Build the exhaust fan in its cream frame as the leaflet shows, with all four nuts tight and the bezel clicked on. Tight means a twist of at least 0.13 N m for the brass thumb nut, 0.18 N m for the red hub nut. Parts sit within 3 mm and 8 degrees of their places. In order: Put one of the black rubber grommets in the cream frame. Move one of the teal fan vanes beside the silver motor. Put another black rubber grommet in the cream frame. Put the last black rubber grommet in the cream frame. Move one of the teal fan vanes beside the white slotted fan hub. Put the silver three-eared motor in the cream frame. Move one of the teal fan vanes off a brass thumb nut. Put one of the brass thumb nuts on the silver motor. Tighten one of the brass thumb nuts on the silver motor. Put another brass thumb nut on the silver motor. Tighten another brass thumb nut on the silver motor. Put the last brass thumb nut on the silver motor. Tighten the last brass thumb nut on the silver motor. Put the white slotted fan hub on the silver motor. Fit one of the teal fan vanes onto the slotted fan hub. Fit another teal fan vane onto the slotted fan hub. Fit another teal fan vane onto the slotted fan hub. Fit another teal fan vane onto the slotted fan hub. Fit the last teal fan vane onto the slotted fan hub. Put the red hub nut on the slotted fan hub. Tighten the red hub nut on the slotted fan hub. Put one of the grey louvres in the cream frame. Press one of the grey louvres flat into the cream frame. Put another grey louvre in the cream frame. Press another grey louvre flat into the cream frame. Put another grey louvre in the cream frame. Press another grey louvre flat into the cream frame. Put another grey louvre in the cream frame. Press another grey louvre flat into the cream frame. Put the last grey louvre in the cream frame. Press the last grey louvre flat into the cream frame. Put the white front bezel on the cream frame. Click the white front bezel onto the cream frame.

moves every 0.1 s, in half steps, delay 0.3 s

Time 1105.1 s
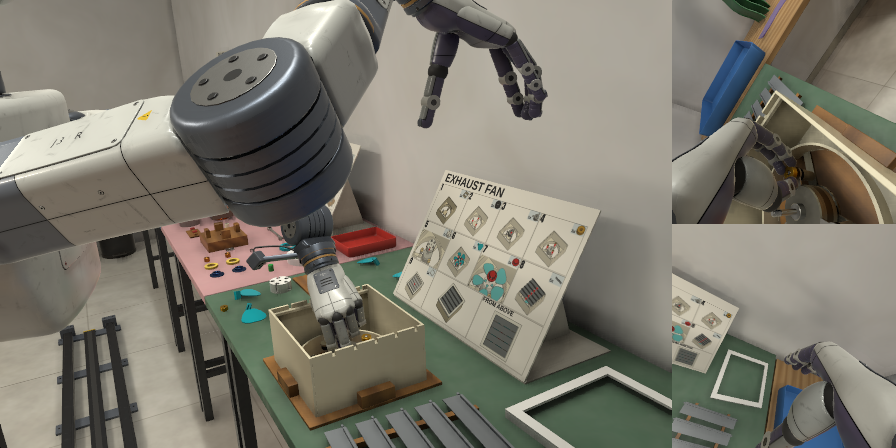C518 R539525421500600500598500519096t515488623i521606624m504606625r487607622l472604602e489516348 L492624465520598502480502598009t514467624i524442626m506443625r490458556l478458551e440538548

L502502499492420510500t501502500m501494499r500501504l501503503
L502500499495410505500i500497500m501496500l500502505
L503498497497400503500m500500501r500501506e498578476
L503498497500392500500i500501501l500500503
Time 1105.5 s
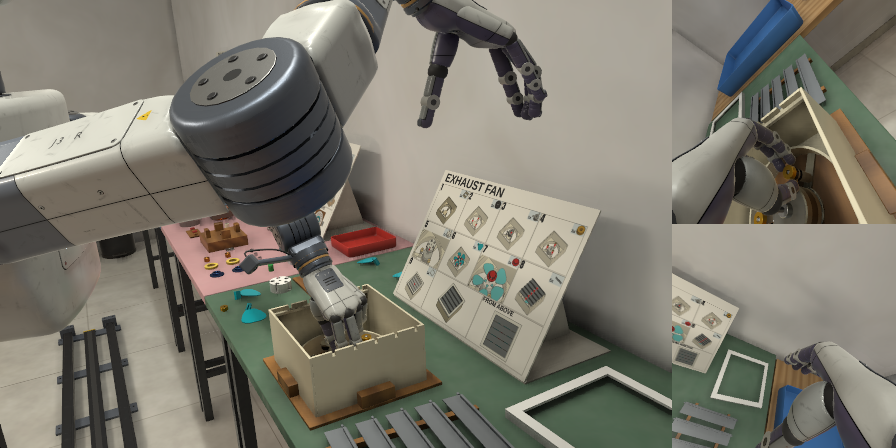C518 R539525422500600500598500519096t515488623i521606624m504606625r487607622l472604602e489516348 L492624465510599502442504582019t514471624i524437625m506438625r490459557l478459552e436546550

L503498495503388497500i500501500m500501500r500500504e543572433
L501500496508384498500l501500502
L502500493512386497500r500500501e565568392
L500500494514394498500r500500501l500500502
